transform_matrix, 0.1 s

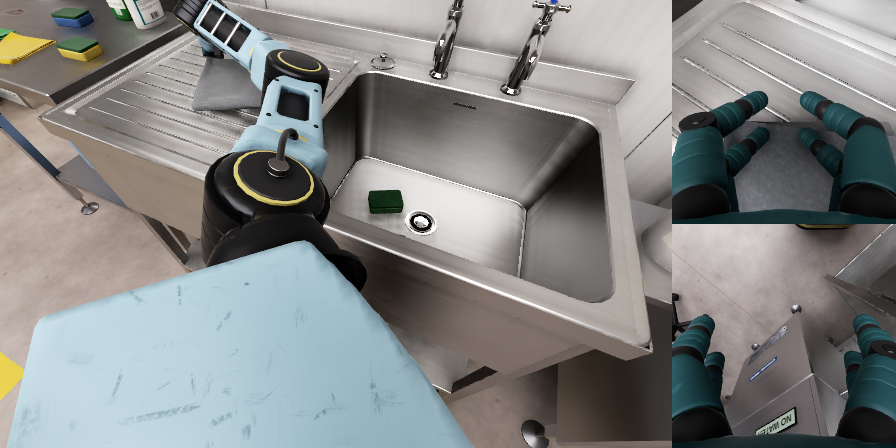R 418 -242 1033, 0 0 -100, 0 100 0, 112, tips 19 -66 131, 19 66 131, -19 66 131, -19 -66 131. L 96 949 950, 17 77 -61, 97 -22 0, 26, tips 19 21 131, 19 -21 131, -19 -21 131, -19 21 131. Camera 77 71 1301, 20 56 -80, 94 -34 0
right matrix: -1.000 0.000 -0.002 0.418 0.000 1.000 -0.002 -0.242 0.002 -0.002 -1.000 1.033; gripper: 0.112; thumb: 0.019 -0.066 0.131; index: 0.019 0.066 0.131; middle: -0.019 0.066 0.131; ring: -0.019 -0.066 0.131
left matrix: 0.139 0.975 0.175 0.096 0.595 -0.223 0.772 0.949 0.792 -0.003 -0.611 0.950; gripper: 0.026; thumb: 0.019 0.021 0.131; index: 0.019 -0.021 0.131; middle: -0.019 -0.021 0.131; ring: -0.019 0.021 0.131

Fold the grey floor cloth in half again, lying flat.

right matrix: -1.000 0.000 -0.002 0.418 0.000 1.000 0.000 -0.242 0.002 0.000 -1.000 1.033
left matrix: 0.141 0.975 0.173 0.098 0.595 -0.223 0.772 0.948 0.791 -0.006 -0.611 0.943
